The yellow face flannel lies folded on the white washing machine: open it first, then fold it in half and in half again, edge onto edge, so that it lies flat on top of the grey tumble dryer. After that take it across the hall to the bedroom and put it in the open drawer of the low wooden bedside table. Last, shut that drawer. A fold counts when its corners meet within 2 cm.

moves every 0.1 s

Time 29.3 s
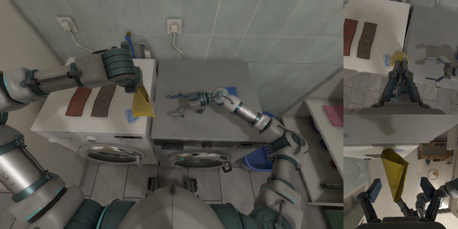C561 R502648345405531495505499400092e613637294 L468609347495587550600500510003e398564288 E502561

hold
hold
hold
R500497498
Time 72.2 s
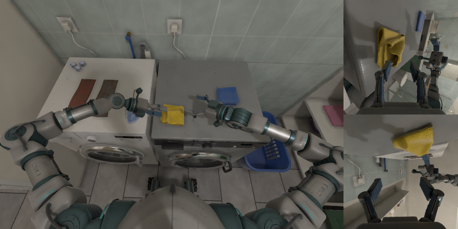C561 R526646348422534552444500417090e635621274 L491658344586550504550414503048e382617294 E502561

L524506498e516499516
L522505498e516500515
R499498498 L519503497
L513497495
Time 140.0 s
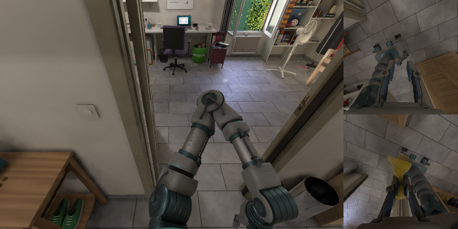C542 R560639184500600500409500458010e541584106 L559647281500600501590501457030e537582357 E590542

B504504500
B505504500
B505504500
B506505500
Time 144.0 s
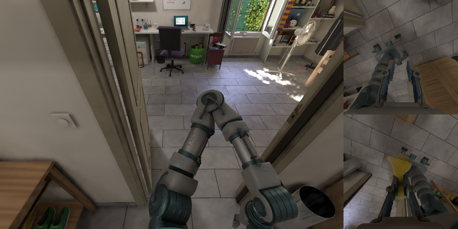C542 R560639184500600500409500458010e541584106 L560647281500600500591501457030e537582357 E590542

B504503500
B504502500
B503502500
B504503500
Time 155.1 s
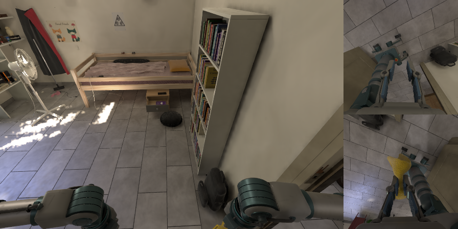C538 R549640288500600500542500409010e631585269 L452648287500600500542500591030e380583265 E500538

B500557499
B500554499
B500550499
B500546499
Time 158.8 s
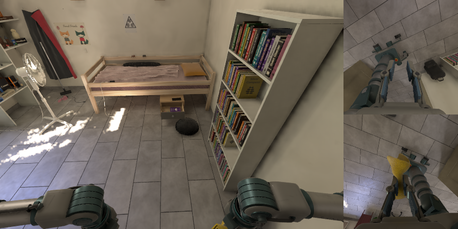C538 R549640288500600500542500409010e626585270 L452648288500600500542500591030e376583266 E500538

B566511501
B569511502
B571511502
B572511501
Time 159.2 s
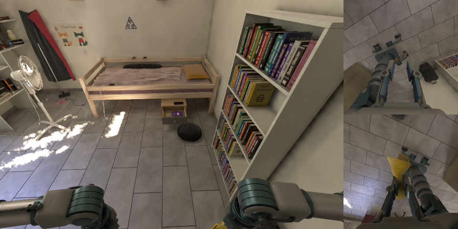C538 R549640288500600500542500409010e627585269 L452648288500600500542500591030e376583265 E500538

B573511501
B574511502
B574512502
B573512502
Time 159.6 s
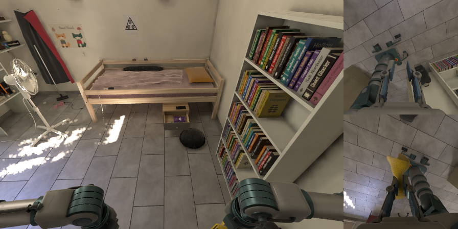C539 R549640288500600500542500409010e626585269 L452648287500600500542501591030e376583265 E500538

B574511501
B572511501
B570511502
B568510502
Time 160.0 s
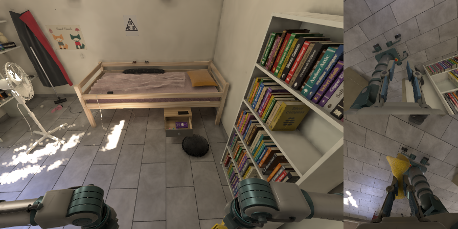C539 R549640288500600500542500409010e627585269 L452648287500600500542501591030e376583265 E500538

B566510501
B563510501
B560509501
B555508501
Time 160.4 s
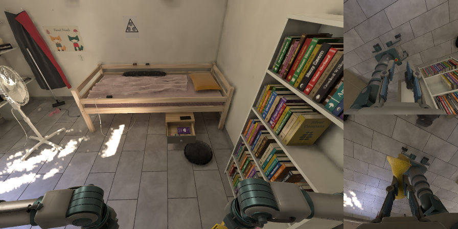C539 R549640287500600500542500409010e627585268 L452648287500600500542501591030e376583265 E500538

B551508501
B547508501
B543507501
B538506501
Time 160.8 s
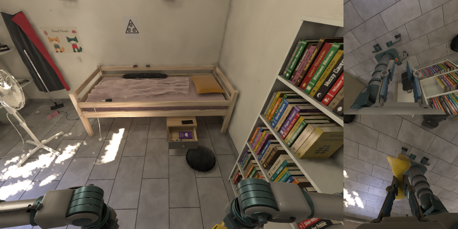C539 R549640287500600500542500409010e627585269 L452648287500600500542501591030e376583265 E500538

B532505501
B527504501
B522503500
B516502500
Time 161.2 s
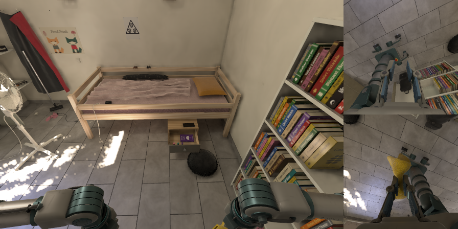C539 R549640287500600500542500409010e627585269 L452648287500600500542501591030e377583265 E500538

B510501500
hold
B503501500
B507502500
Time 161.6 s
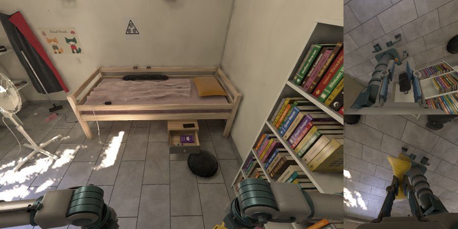C538 R549640288500600500542500409010e627585269 L452648287500600500542500591030e376583265 E500538

B513502500
B518503500
B524504500
B530505500
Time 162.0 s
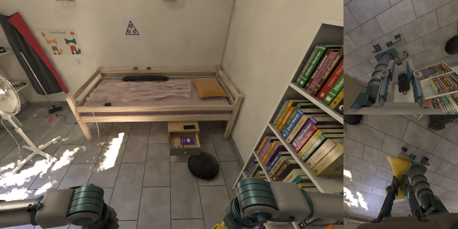C538 R549640288500600500542500409010e626585270 L451648288499600500542500591030e376583266 E500538

B535505501
B540506501
B545506500
B550507500
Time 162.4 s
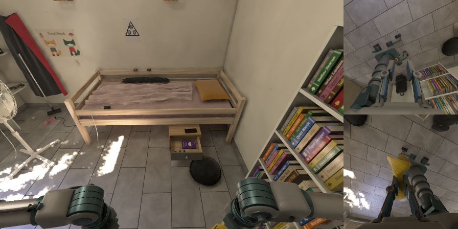C538 R549640288500600500542500409010e627585270 L452648288500600500542500591030e376583266 E500538

B554508500
B558509500
B561509500
B564510500
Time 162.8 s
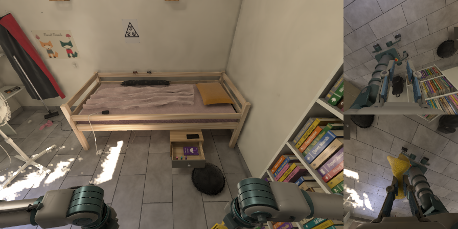C538 R549640288500600500542500409010e626585269 L452648288500600500542500591030e376583265 E500538

B567510500
B570510500
B571510500
B572511501
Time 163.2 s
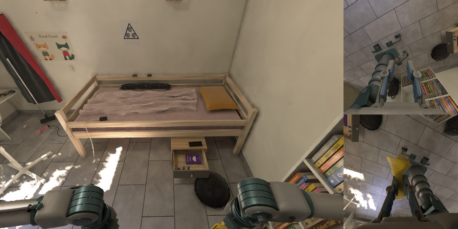C538 R549640288500600500542500409010e627585269 L452648287500600500542501591030e376583265 E500538

B574511501
B574511500
B575511500
B574511500
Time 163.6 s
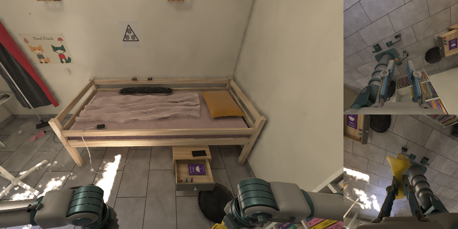C539 R549640288500600500542500409010e627585269 L452648287500600500542501591030e376583265 E500538

B574511500
B571511500
B570511500
B568510500
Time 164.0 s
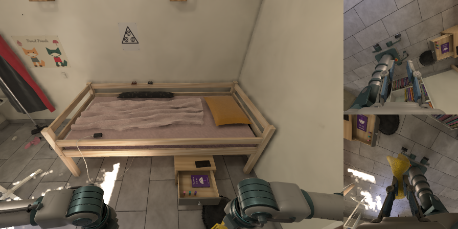C538 R549640288500600500542500409010e627585269 L452648287500600500542501591030e376583265 E500538

B566510501
B563510501
B559509500
B555508500
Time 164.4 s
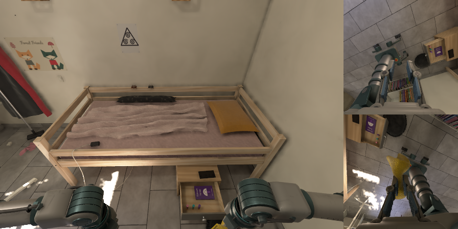C539 R549640287500600499542499409010e627585268 L452648287500600499542501591030e376583264 E500538

B552507500
B547507500
B542506500
B538506500
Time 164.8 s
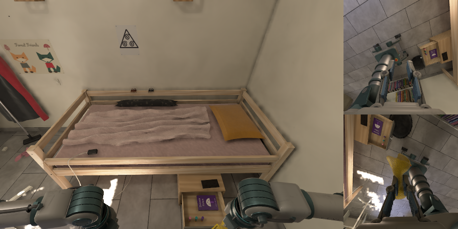C539 R549640287500600499542500409010e627585268 L452648287500600499542501591030e376583264 E500538

B532505500
B527504500
B521503500
B516502500
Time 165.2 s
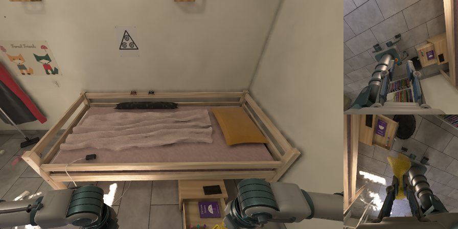C539 R549640287500600500542500409010e627585268 L452648287500600499542501591030e377583264 E500538

B510502500
hold
hold
hold
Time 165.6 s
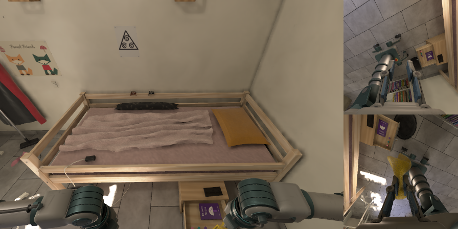C539 R549640288500600500542500409010e627585269 L452648287500600500542501591030e376583265 E500538

hold
hold
hold
hold
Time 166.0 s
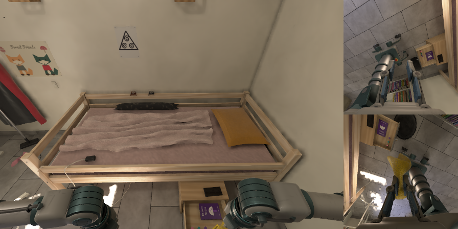C538 R549640288500600500542500409010e627585269 L452648287500600500542501591030e376583265 E500538

hold
E497503
E482521
E459549
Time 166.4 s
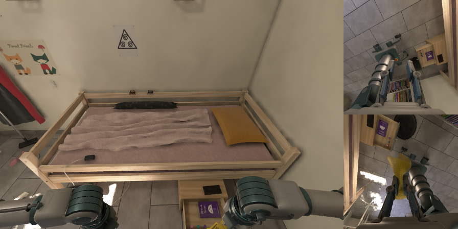C540 R548640289500600500544500410010e626585272 L451648287500600500541500591030e376583263 E499539

E437576
E428586
E439574
hold
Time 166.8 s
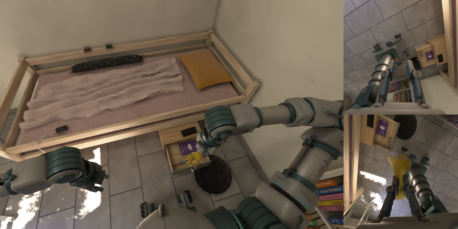C558 R531634303500600500566500425010e611579307 L437642276500600500515500599030e371577233 E484558

hold
hold
hold
hold
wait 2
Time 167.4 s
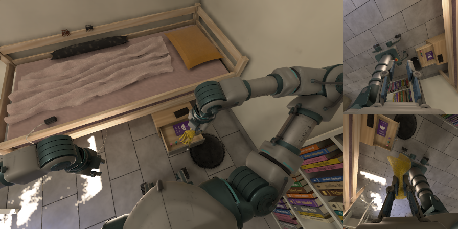C562 R527633306500600500570500429010e606578315 L435641273500600500509500600030e372576226 E480562

R504515514501503501500 L497506503
R507531529502505502500 L494513506
R509538536503506502500 L493516508
R509538537504507502500 L493516509
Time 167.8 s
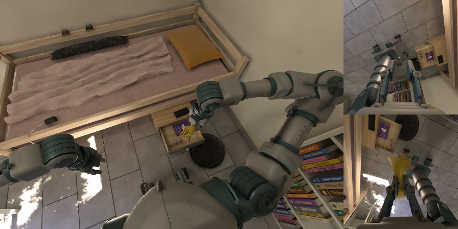C562 R529644316498600501567502426010e610586316 L433646275500600499509501600030e371579228 E480562

R509537536505507502500e509522501 L494515508
R509537536505507502500e508518500 L493516507
R509537536505507502500 L493516507
R509538536504506502500 L493516508
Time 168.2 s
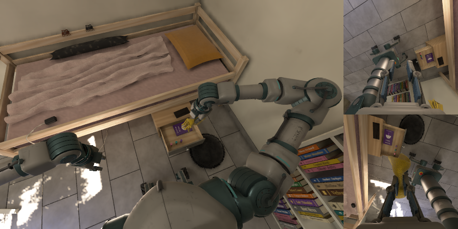C562 R532661332496600506560507420010e613595317 L430653279500600499509501600030e370583230 E480562

R509538536504506502500 L493515508
R509538536504506503500 L492515508
R509537536505507503500 L492516508
R509537536505507502500e496512507 L493516508
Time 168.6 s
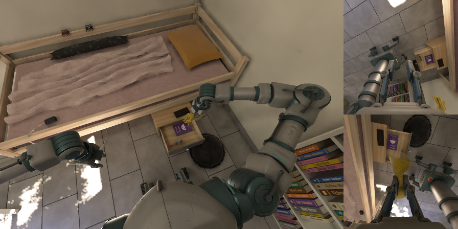C562 R536678347494599511553512416010e613603318 L426661283500600499509501600030e369586232 E480562

R509537536505506502500e492511507 L493515507
R509537537505506503500 L493516507e497514506
R508537536504507503500 L493516508e497517507
R508537535504507502500 L492516508e498513506
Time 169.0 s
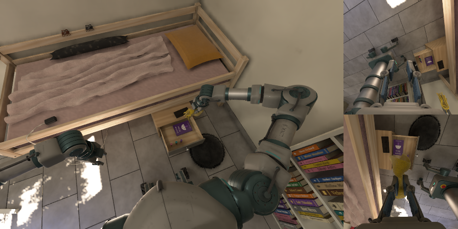C562 R539692361493599515546517413010e610608321 L424667286500600499509501600030e368592235 E480562

R509537536505506502500 L492515508e500506506
R509537536505506503500 L493515507e500506506
R509537536505506503500 L493515507
R508535534504506502500 L493515507e498512505
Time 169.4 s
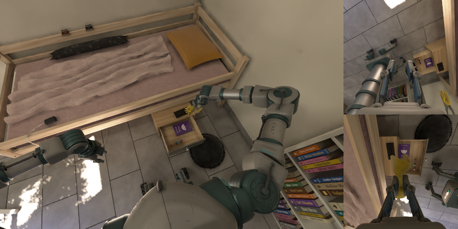C562 R543711378491597521538523410010e603615326 L420675290500600499509501600030e368594237 E480562

R505520521 L496509504e498510503
R502506507503502501500
hold
hold
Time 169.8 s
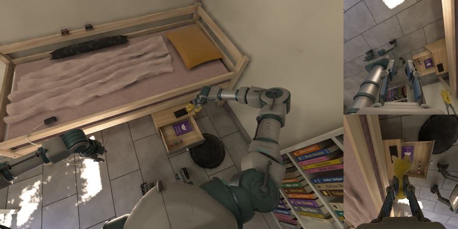C562 R545716383491597524535526410010e601619327 L419678291500600499509501600030e367597237 E480562

hold
hold
R499498500 L499499500
R499498500
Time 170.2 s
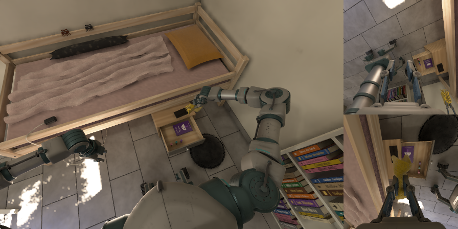C562 R545716383491597524535526410010e601619327 L419678291500600499509501600030e367597237 E480562

L499499499
hold
hold
hold
hold
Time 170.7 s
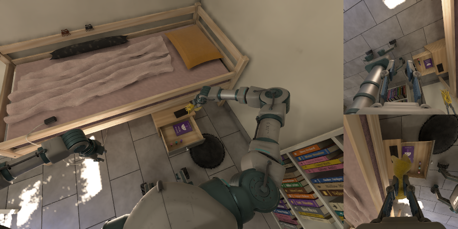C562 R544716383491597524535526410010e601619327 L419678291500600499509501600030e367597237 E480562

R500500499 L500500499
R500504499e500511500 L500504499e497515500
R500509499e502520499 L500510499e495527500
R501515499e504526499 L500515499e495533500
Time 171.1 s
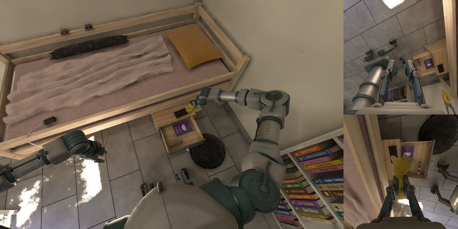C562 R545718382491597524535526410010e602621326 L419679290499600499509501600030e367600235 E480562

R500518499e504529500 L500519499e496535501
R501523498500501500500e503533500 L500523499500500499500e496538502
R500524500e502533501 L501524499e496537503
R501523499e502531501 L500523499e497535503
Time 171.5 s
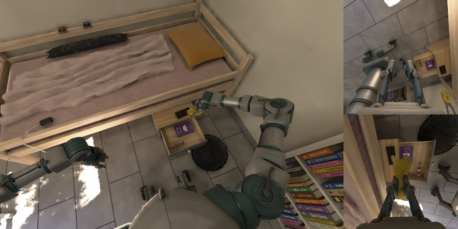C562 R547719375491597523535525410010e606624319 L422680283500600499509501600030e367606229 E480562

R501520499e503529501 L500521499500500500500e497533503
R500518499e502527501 L500519499e497531504
R500520499e501528502 L501520499e497530504
R500519499500501501500e502527502 L500519499e497529504
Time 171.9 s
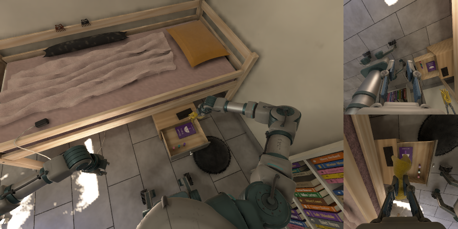C562 R550719368491597523534525409010e611626311 L424680276500600499509501600030e368610222 E480562

R500521499e502529502 L500521499e497532504
R500520500e502529502 L500520499500500500500e497532504
R500521499e501529502 L500521498e497532504
R500519499e501527502 L500520499e497530504
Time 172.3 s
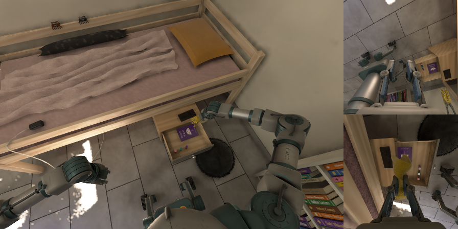C563 R553718358491597523534525409010e616627302 L428679267500600498509502600030e370613213 E480562

R501518499e501526503 L500519499e497528505
R500520499500501500500e501529503 L500521499e497531505
R500522499e501531503 L500522499e497533505
R500521499e502530502 L500522499e497533505
